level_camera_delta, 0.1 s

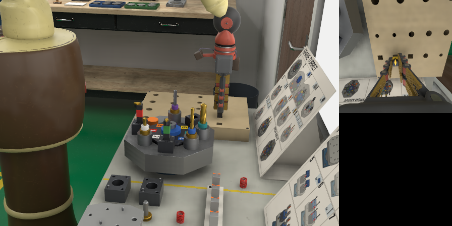R 178 532 1261, 0 100 0, 13 0 99, 15. Base. Camera 572, 1 41 91, 100 -2 0

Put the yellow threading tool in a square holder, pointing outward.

R500458499500500500492
